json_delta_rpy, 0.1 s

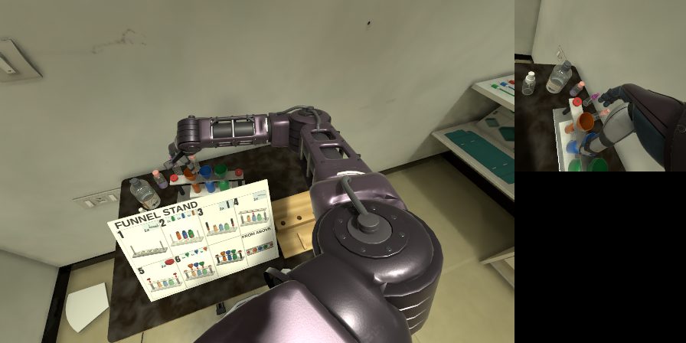R 565 -161 244, 1 -1 -100, 99 10 0, 74, tips 12 -4 105, 20 82 105, 5 83 106, -8 34 56, -18 32 50. Base. Head -42 52. Camera 106 -53 741, 45 -41 -79, -68 -74 0

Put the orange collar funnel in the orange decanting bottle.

{"arm": {"position": {"x": -0.9, "y": 0.0, "z": 0.9}}}
